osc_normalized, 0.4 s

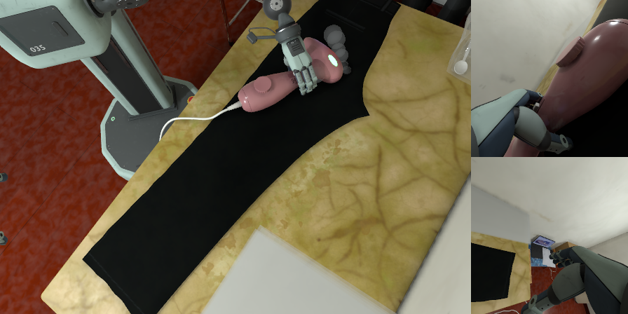R 562 21 381, 0 0 -100, 100 0 0, 81, tips 13 -10 103, 18 89 104, 3 90 105, -11 90 102. L 263 566 30, 32 8 -94, -92 -21 -33, 59, tips 13 -2 105, 18 -74 105, 4 -72 106, -10 -73 102. Camera 741 420 856, -35 -6 -93, 18 98 -13

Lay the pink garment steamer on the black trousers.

[0.000, 0.000, 0.000, 0.000, 0.000, 0.000, -1.00, 0.000, 0.000, 0.000, 0.000, 0.000, 0.000, 0.000, 0.000, 0.000, 0.000, 0.000, 0.000, 0.001, -0.004, 0.014, 0.000, 0.000, 0.000, -0.61, -0.001, -0.004, -0.007, 0.000, 0.000, 0.000, 0.000, 0.000, 0.000, 0.000, 0.000, 0.000]
